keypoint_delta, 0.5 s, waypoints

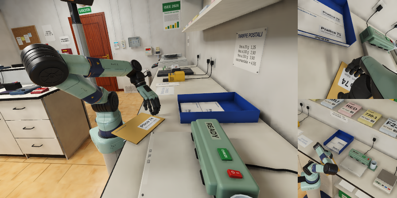R -20 324 669, -10 100 2, 75 8 -65, 55, tips 15 13 125, 21 83 126, 4 83 125, -12 84 122, -27 87 110. Camera 372, -4 36 93, 100 10 0

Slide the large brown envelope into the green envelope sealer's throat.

R441483399532463587451493600t500511500i500487500m500485500r500486500l499486499
